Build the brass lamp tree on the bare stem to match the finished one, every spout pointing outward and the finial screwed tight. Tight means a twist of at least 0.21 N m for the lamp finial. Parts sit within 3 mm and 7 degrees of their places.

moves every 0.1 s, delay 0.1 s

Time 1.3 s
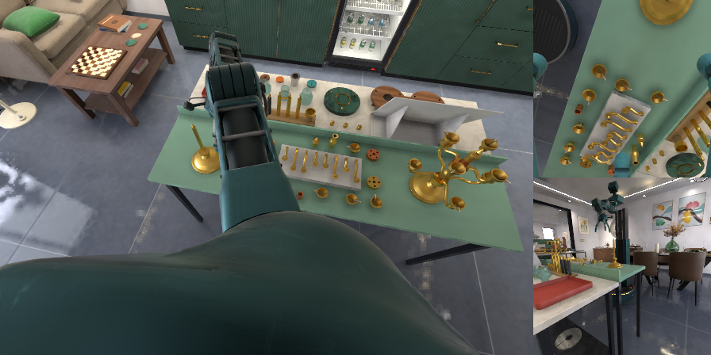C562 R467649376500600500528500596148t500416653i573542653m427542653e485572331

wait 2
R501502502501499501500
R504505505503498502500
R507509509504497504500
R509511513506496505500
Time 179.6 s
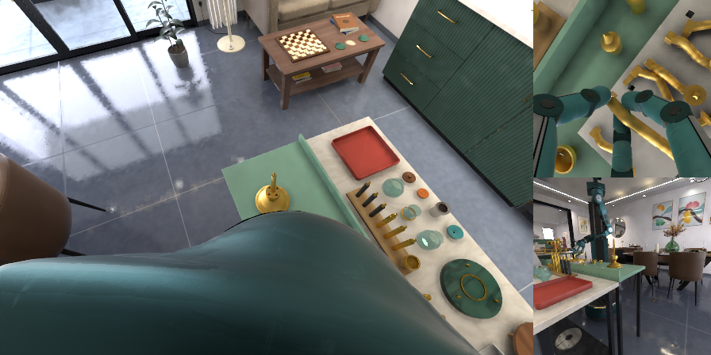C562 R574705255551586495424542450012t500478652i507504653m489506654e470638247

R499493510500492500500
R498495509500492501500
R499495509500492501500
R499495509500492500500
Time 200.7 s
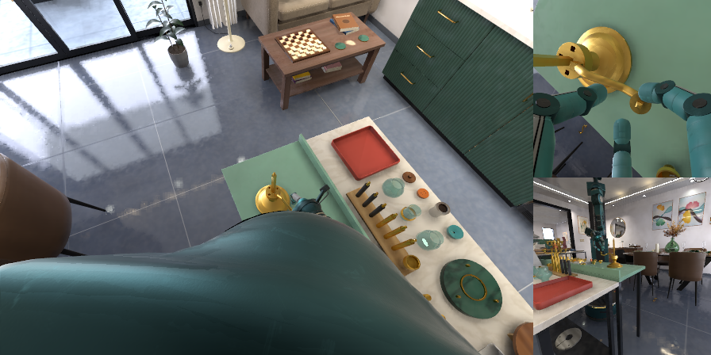C562 R528692319484589543541546421048t500469653i528516653m471516653e493644240

R538506468490515500500t500477499i519511499m481511499
R539507465489512496500
R538507463488509493500
R537506462487504490500
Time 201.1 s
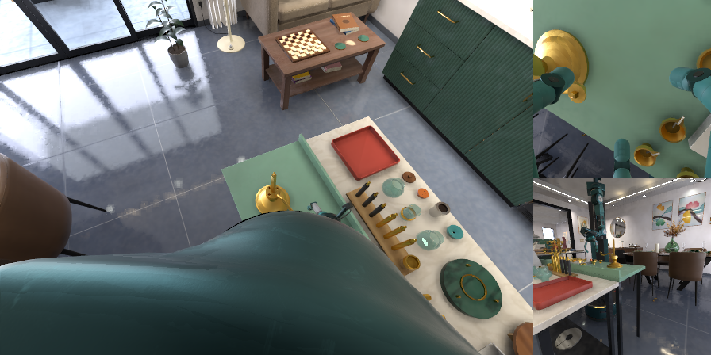C562 R543695305491594533525534410102t500440653i551530653m449530652e492644243

R535506460486501489500
R533504459484499489500
R531503459483497489500
R529502459483496490500
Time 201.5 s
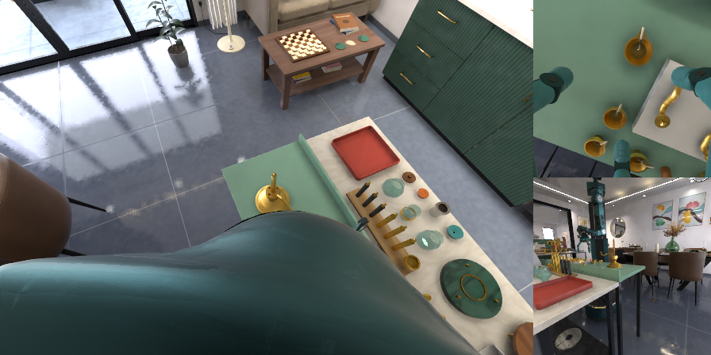C562 R557697289506599514527512405104t500440653i552530653m448530652e494644246

R527501458482496491500
R525500458481496492500
R525500457481497493500
R522500455481498495500
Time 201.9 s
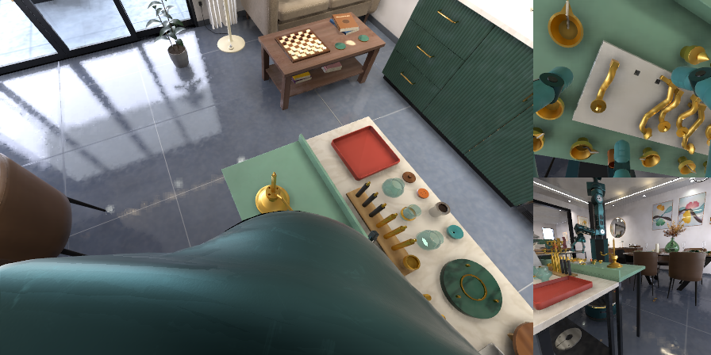C562 R568698271517598491532486406104t500440653i552530653m448530652e499645248

R520499453481498496500
R517500452480498497500
R515502452480499499500
R512505455482497503500
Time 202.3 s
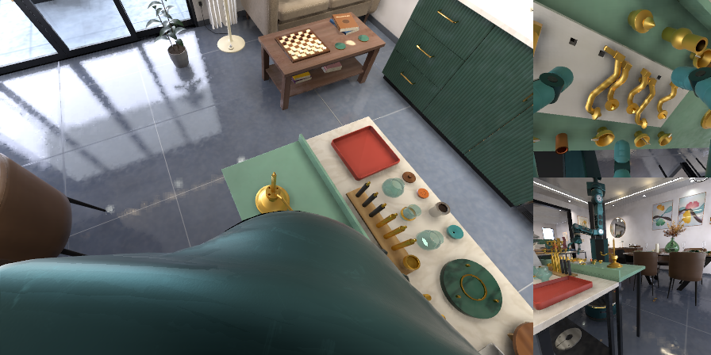C562 R576698251523591466533460415104t500440653i552530653m448530652e503645248

R508507460484496506500
R504510471488494509500
R501513483493493510500
R500513492496493509500
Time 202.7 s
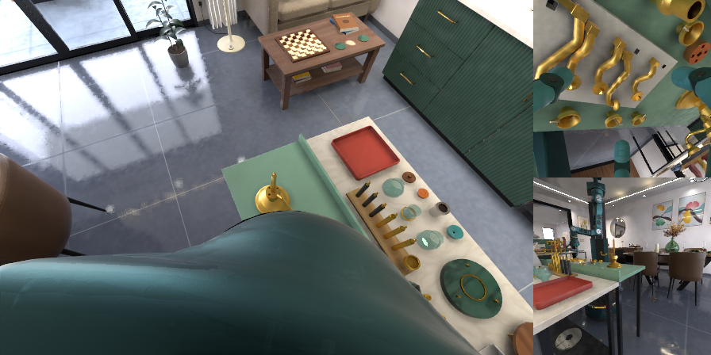C562 R579701236517585450543448426104t500440653i552530653m448530652e509645249

R500512496498495507500
R500511499499497504500
R500511499500499502500
R499507500
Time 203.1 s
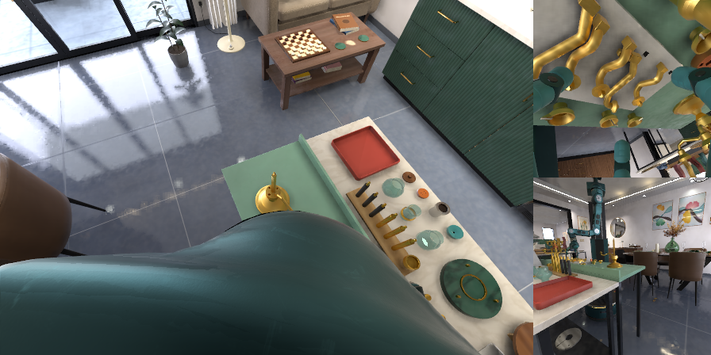C562 R579706234513585449552450430104t500440653i552530653m448530652e514644249

hold
hold
hold
R500503499
R500505498
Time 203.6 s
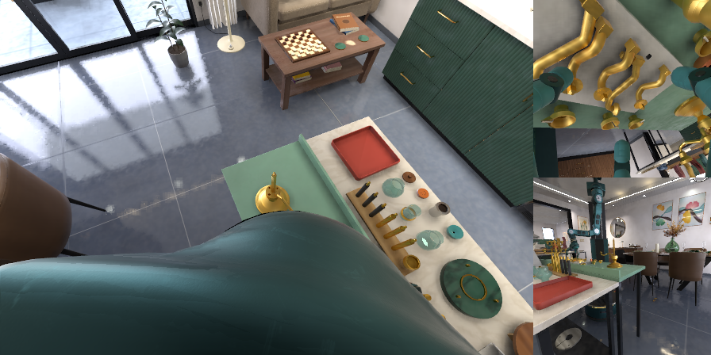C562 R578707234513585449552451430104t500440653i552530653m448530652e514644249

R500507496
R500507496
R500508496
R500508496
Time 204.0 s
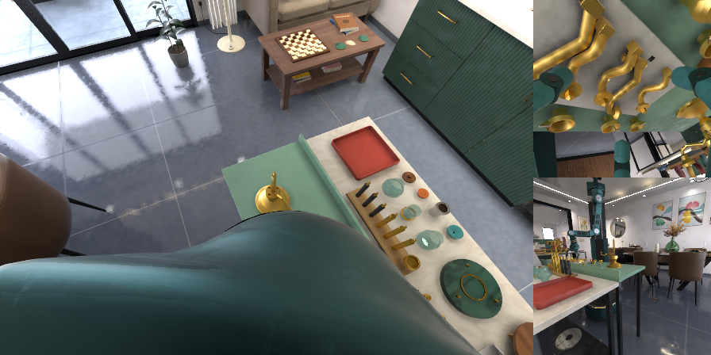C562 R578710233512585449552451430104t500440653i552530653m448530652e515644249

R499508497
R499507497
R500506498
R500504498
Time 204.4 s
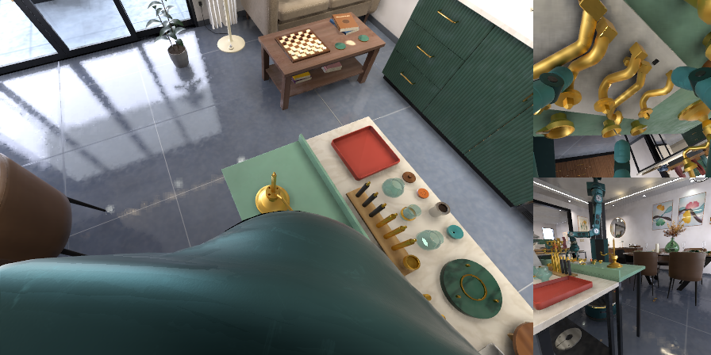C562 R578713231512585449552451430104t500440653i552530653m448530652e515644248

hold
hold
Rt500499500
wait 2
Rt500498500
hold
R500501502
R500501504
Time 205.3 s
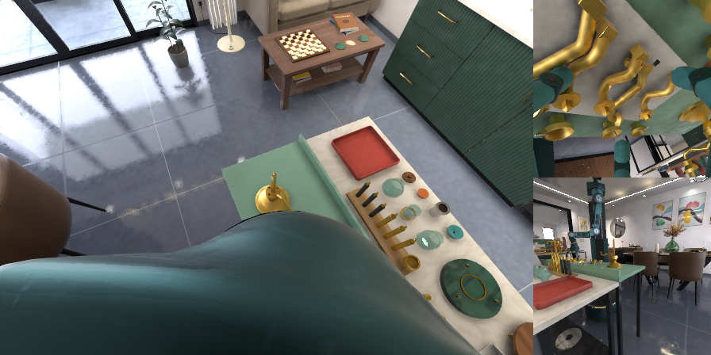C562 R578714231513585449552451430103t500440653i552530653m448530652e515644248

R499501506
R499500507
R499500508t500497499
R499500508
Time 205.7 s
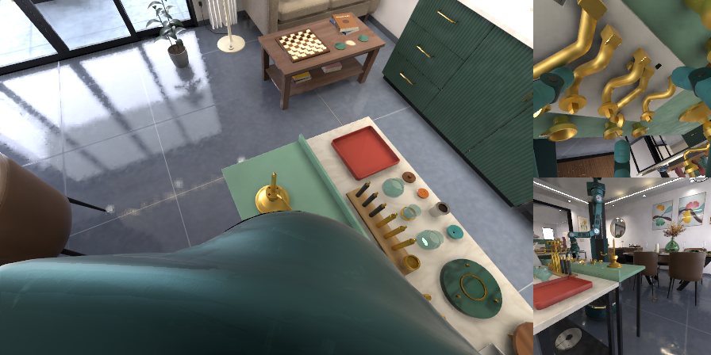C562 R578714233513585449552451430103t500441653i552530653m448530652e515644249

R499500507t500497500
R499500506
hold
hold
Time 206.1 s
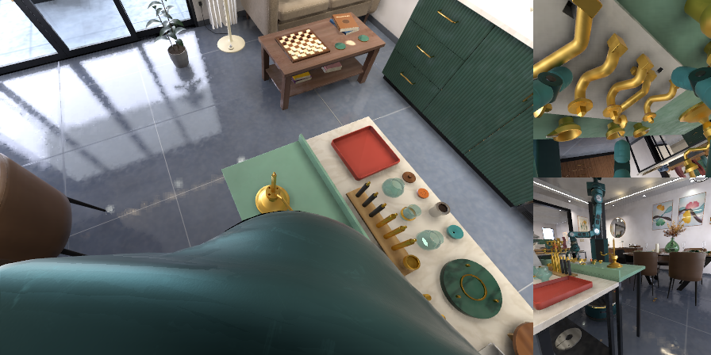C562 R578714236513585449552451430104t500440652i552530653m448530652e515644249

hold
R500501503
R499501506
R499501508
R498501509
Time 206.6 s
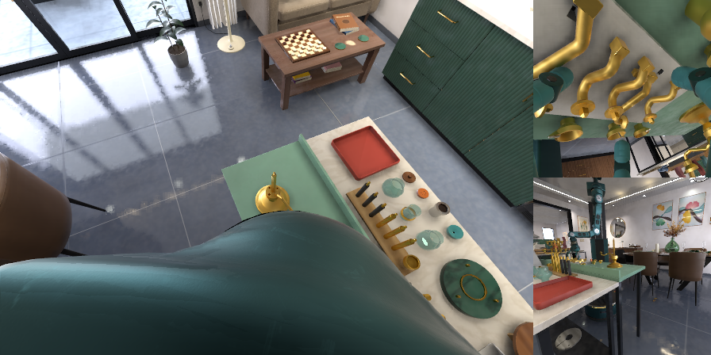C562 R577714237513585449552451430103t500440653i552530653m448530652e515644249

R498500510
R498500510
R499501508
R500501507
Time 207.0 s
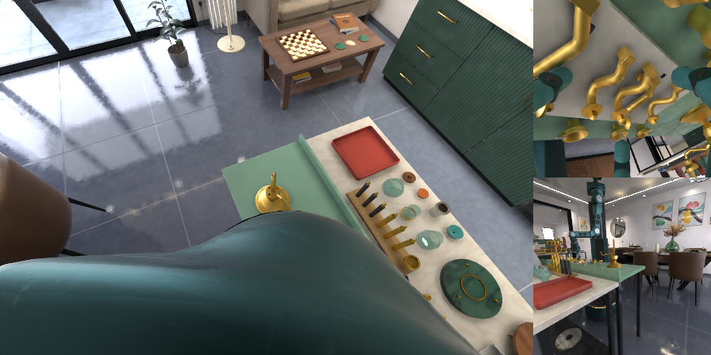C562 R577714241512585449552451430104t500440653i552530653m448530652e514644250

hold
hold
hold
R500498498t500504500i495497500m505497500
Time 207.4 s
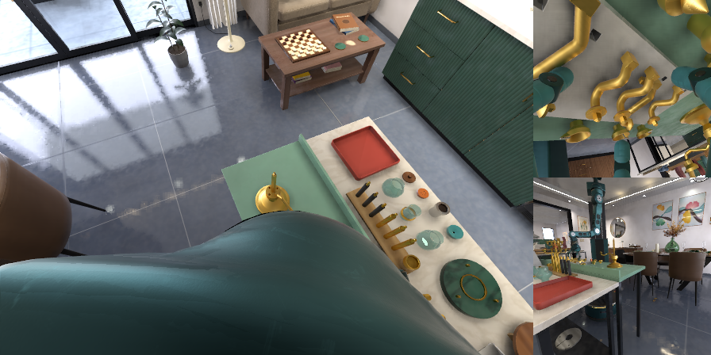C562 R577714242512585449552451430103t500440653i552530653m448530652e515644250

R500496497t500510500i491495500m510494500
R501493497501500500500t500511500i490494500m511494500
R502492498502500500500t500508500i490494500m509495500
R501493501505500500500i496498500m504497500
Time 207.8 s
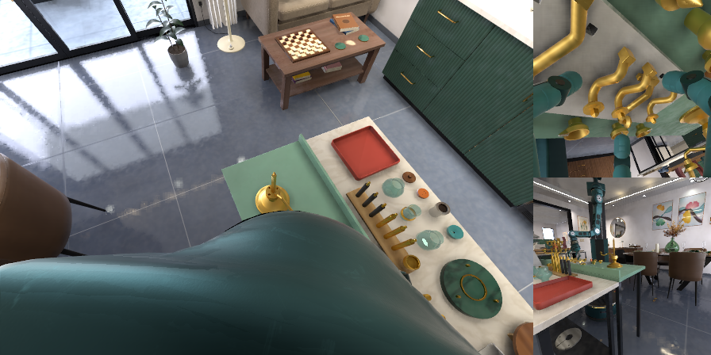C562 R577712241513586450552452430083t500450653i543525653m457525652e514644250

R501497505507500501500t500504500i497498500m503498500
R500499507508500501500t500502500i497498500m503498500
R500500507509500501500t500505499i492495499m507496499
R500500508509500502500t500502500i498499500m501499500
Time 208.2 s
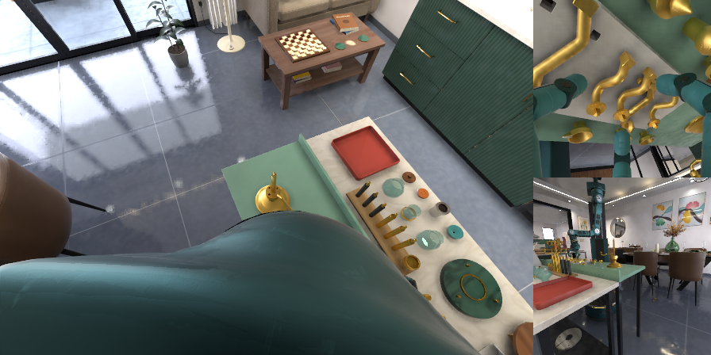C562 R577711244512590459553459425073t500454653i538522653m462522652e514644249

R500499508509501502500i502501500m499501500
R500499508510500502500
R500500507510500501500i502501500
R500501507509500501500
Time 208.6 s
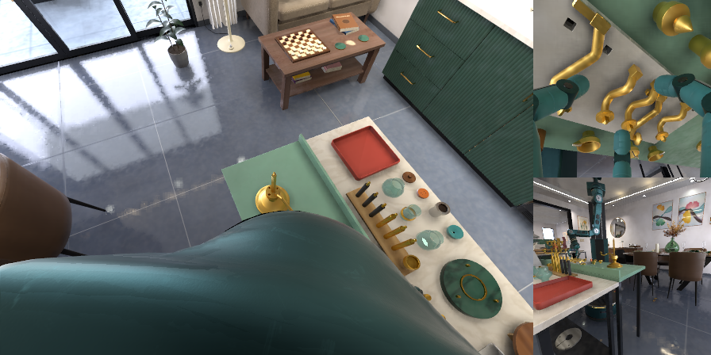C562 R577711247509596472554471421071t500456653i538522652m462522652e515644249

R500503507509500501500
R500505508510500501500
R500506508510501502500
R500507508509501502500
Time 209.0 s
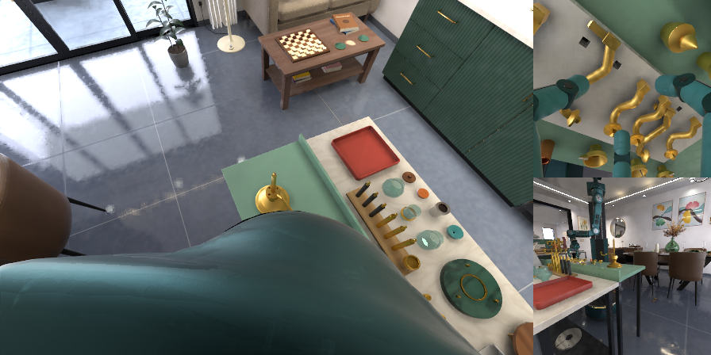C562 R577713251508599485554483417071t500456653i538522652m462522652e516644248

R501507507508500501500
R500507506507500500500
R500506505506500501500
R500505503505500501500
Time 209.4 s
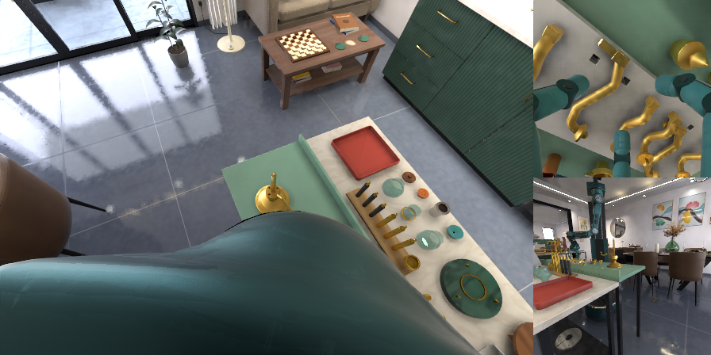C562 R577715254506600496553493416071t500456653i538522652m462522652e518644247

R501504502
R500503501502500500500
hold
hold
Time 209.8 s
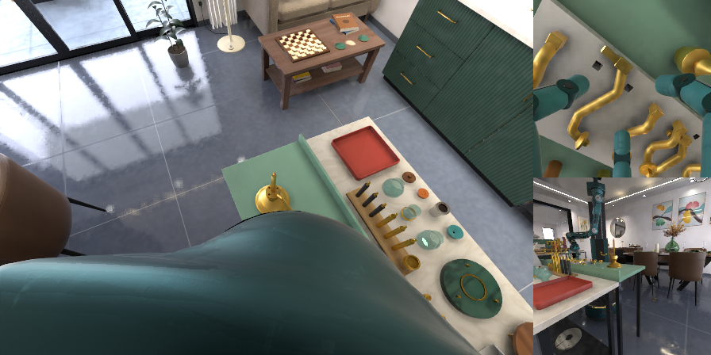C562 R577717255505600500553497416071t500456653i538522652m462522652e520643247

Rt500506500m503498501
Rt500503501m502499501
Rt500503501m502499501
Rt500504501m502499501
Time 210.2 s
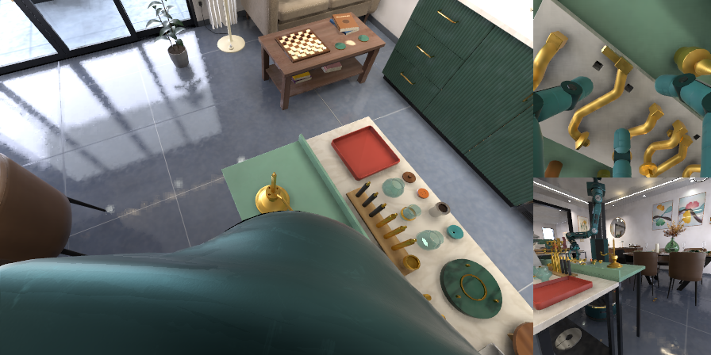C562 R577717255505600500553498416067t500459653i538522652m464521653e520643247

Rt500505501m502499501
Rt500505500m503498501
Rt500506500m503498500
Rt500506499m504498500
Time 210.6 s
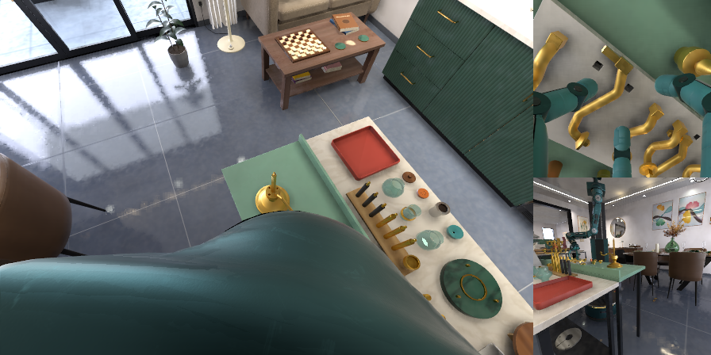C562 R577717255505600500553498416062t500465654i538522652m466519654e520643247

Rt500506500m504498500
Rt500506499m504498500
Rt500506499m504498500
Rt500506499m504498500
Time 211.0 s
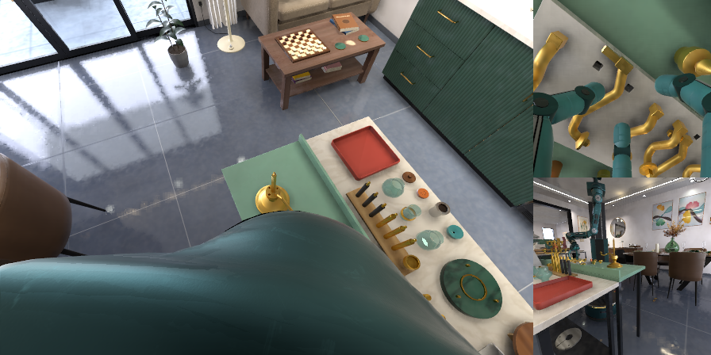C562 R577717255505600500553498416052t500474653i538522652m471517654e520643247

Rm503498500
R500501501m504498499
R500503501500499500500t500501500m504498499
R500504501m504498499
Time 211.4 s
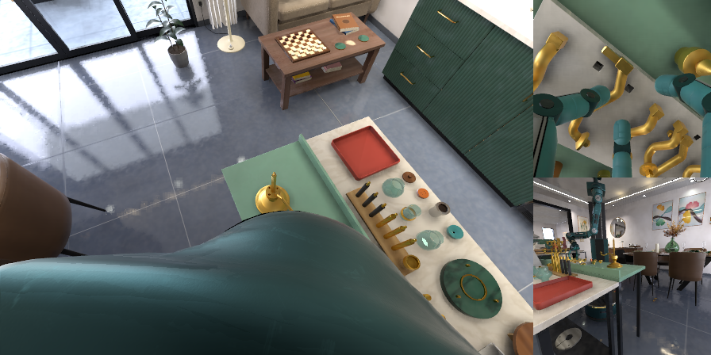C562 R577717255505600500554498416047t500478652i538522652m475514653e520643247

R500505500500499500500m503498500
R500504500500499500500m503498500
R500504501500499500500m503498500
Rm503498499
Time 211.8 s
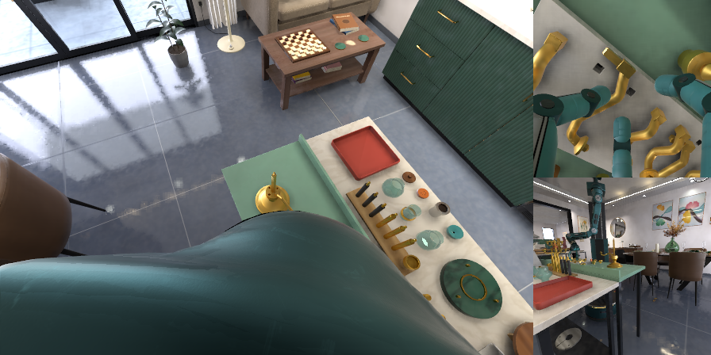C562 R577719255505600501555498416043t500478652i538522652m479512653e520643247

hold
hold
R500501500
R500503500500499500500
R499505500
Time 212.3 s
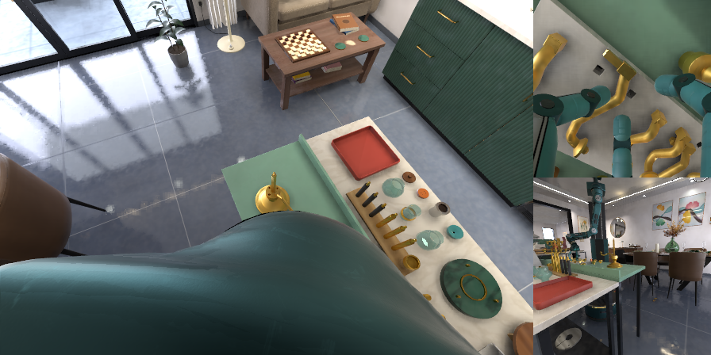C562 R577720255505600501555498417042t500478652i538522652m481511652e521643247

R499505500
R499505500
R500505500
R500505500
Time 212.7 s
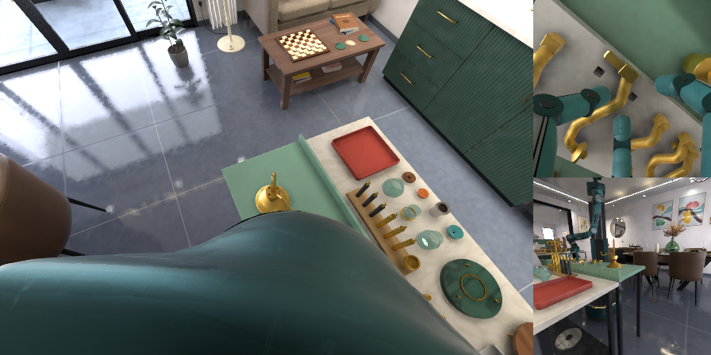C562 R577722255505600501556498417042t500478652i538522652m481511652e521643247

R500504499
hold
hold
hold
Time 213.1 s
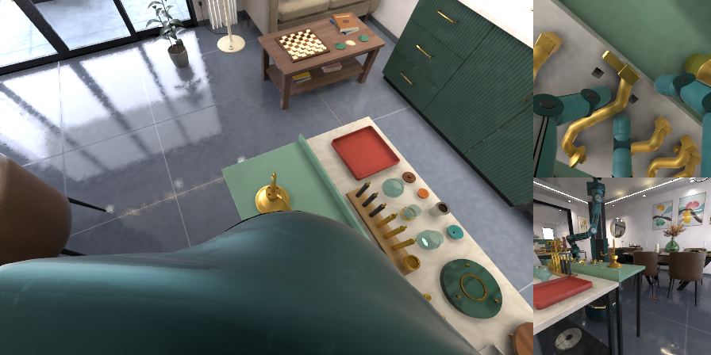C562 R577723255505600501556498417042t500478652i538522652m481511652e522643246

Rt500503500m502499500
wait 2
Rt500503500m502499500
Rm502499500
Rt500503500m502499500
Rt500503500m502499500
Rm502499500
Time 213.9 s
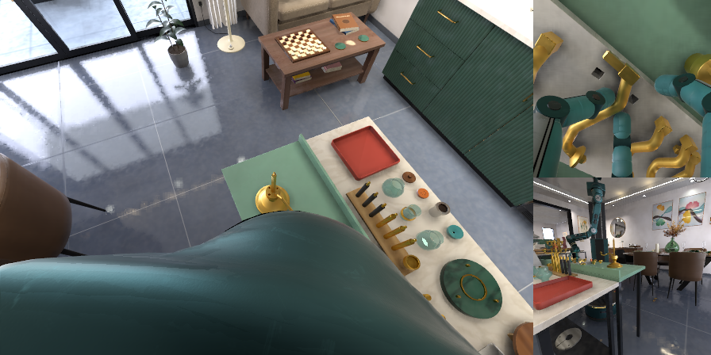C562 R577723255505600501556498417036t500483653i538522652m484509652e522643246

Rt500503500m502499500
Rt500503500m502499500
Rt500503500
Rt500504500m502499500
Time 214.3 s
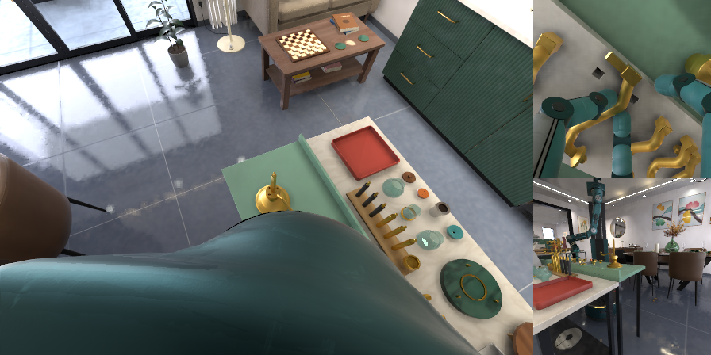C562 R577723255505600501556498417033t500486653i538522652m486508653e522643246

Rt500505499
R503500501t500505498m502499500
R505500502m502499500
R507500504t500502498
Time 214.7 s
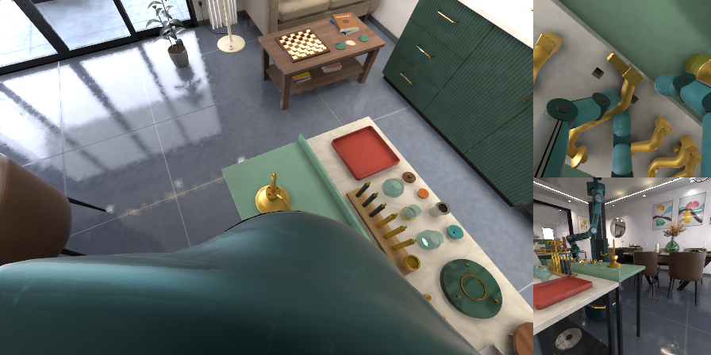C562 R577723255505600501556498417032t500488653i538522652m485509654e522643246

R507500504t500500498
R508500504
R509500504t500500501
R510500505t500502500
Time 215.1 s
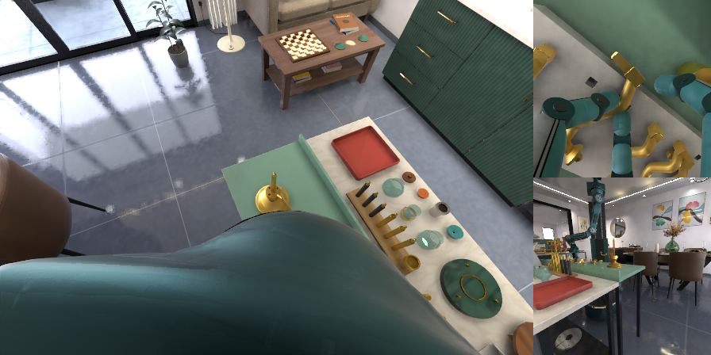C562 R580723257505600500556498417032t500487652i538522652m485508654e525642247

R511500505t500503500m503498499
R510500505
R510500504
R509500504
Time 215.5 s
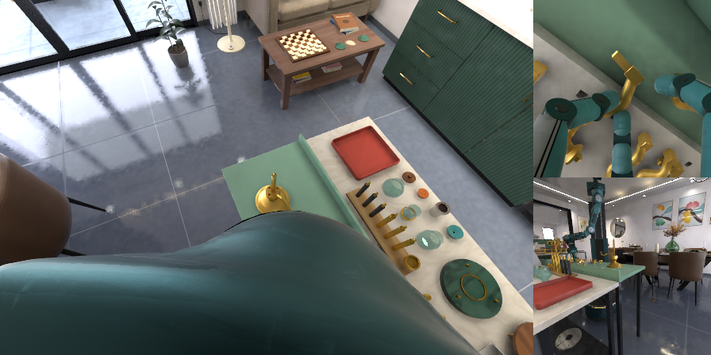C562 R584723259505600500556498417031t500488653i538522652m486508654e531640247

R509500504
R507500503
R505500502
hold
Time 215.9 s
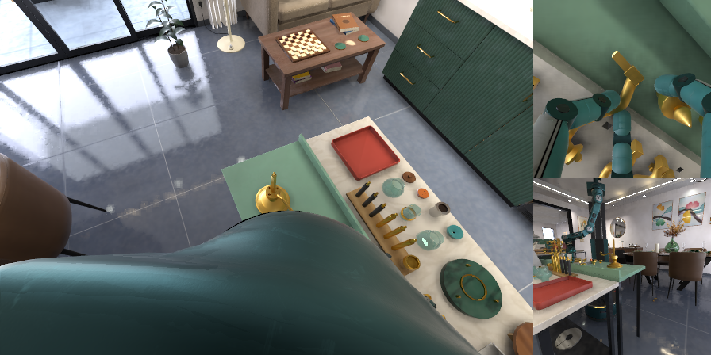C562 R587723260505600500556498417031t500489653i538522652m486508654e534639247

hold
R500500500
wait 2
Rt500497500m498501500
hold
Rm498501500
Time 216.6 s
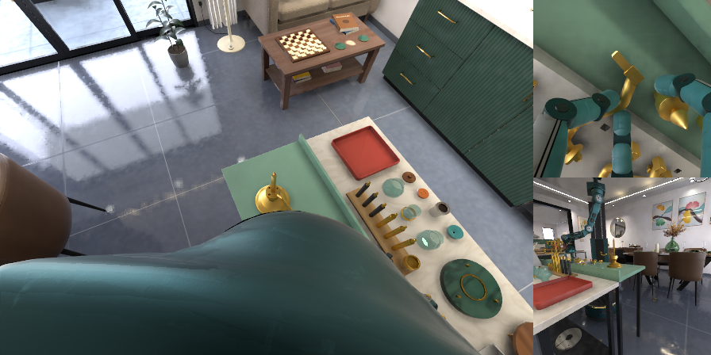C562 R588723260505600501556498417033t500487653i538522652m485509654e534639247

Rt500497499m498501500
hold
Rt500498499m498501500
Rt500496500m498501500
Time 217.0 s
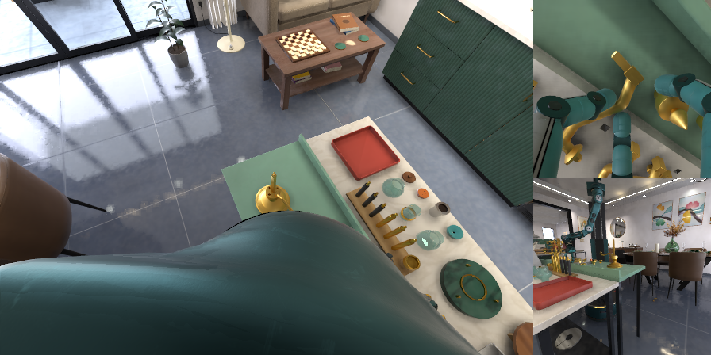C562 R588723260505600501556498417036t500484652i538522652m483510654e534639247

Rt500496501m498501500
Rt500496501m498501500
hold
Rm499501499
hold
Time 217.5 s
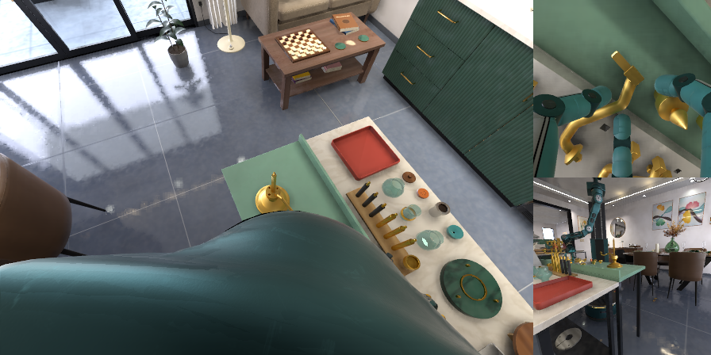C562 R588723260505600501556498417042t500479653i538522652m481511653e534639247

Rm501500499
R501500500499499500500
R502500501498498500500
R502500501497498500500
R502500501496498500500
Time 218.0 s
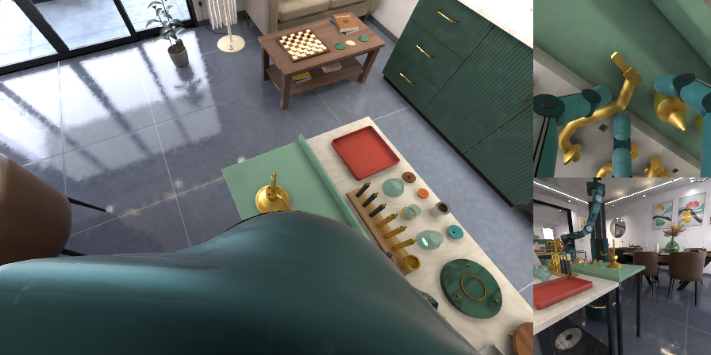C562 R589723261505600499557496418041t500479653i538522652m481511653e535639248

R503501501496498500500
R504501502496497500500
R504501502495497500500
R503501502494497500500
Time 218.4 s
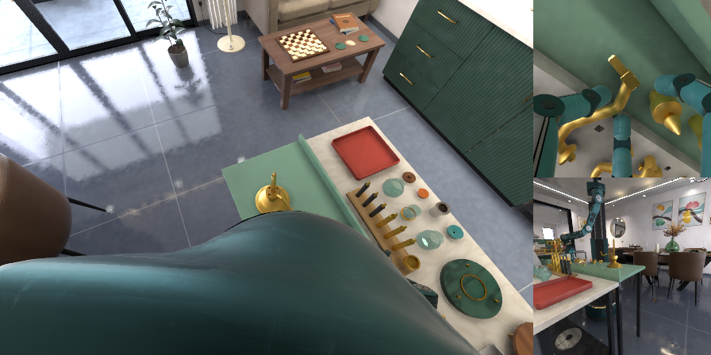C562 R590724261505600493560492421041t500479653i538522652m481511653e537638249

R501502502494498500500
R501502502495499500500
R501502502495500500500
R501503502494500499500
